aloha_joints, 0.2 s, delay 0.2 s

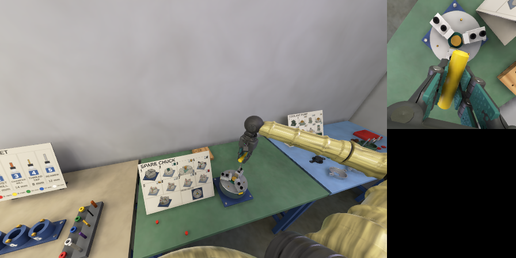R joints 135 94 45 125 87 91 -77, 504 -519 263, 0 0 -100, 95 33 0, 20. Torso joints 787. Base. Camera 131 -36 834, 76 -33 -57, -40 -92 0
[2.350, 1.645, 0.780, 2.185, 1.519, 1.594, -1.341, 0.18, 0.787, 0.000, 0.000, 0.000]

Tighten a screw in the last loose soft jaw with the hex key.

[2.356, 1.657, 0.778, 2.192, 1.517, 1.593, -0.524, 0.00, 0.787, 0.000, 0.000, 0.000]
